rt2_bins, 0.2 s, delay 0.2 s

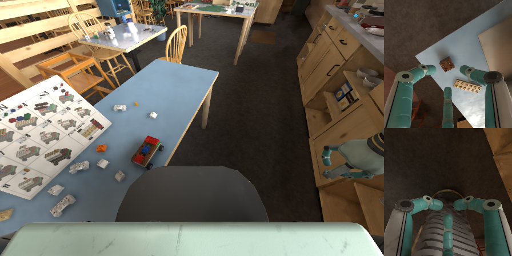R 251 -457 861, 0 0 -100, -100 0 0, 24, tips 0 -20 132, 18 10 132, -17 10 133. L 155 811 794, 0 -1 -100, 92 -39 0, 54, tips 0 35 146, 31 -17 146, -30 -18 147. Base. Head 0 52. Camera 98 1 1282, 62 0 -78, 0 -100 0

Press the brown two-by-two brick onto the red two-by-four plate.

0 128 128 128 128 128 128 211 128 128 128 128 128 128 128 128 128 128 128 128 128 128 128 157 128 128 128 128 128 128 128 128 128 128 128 128 128 128
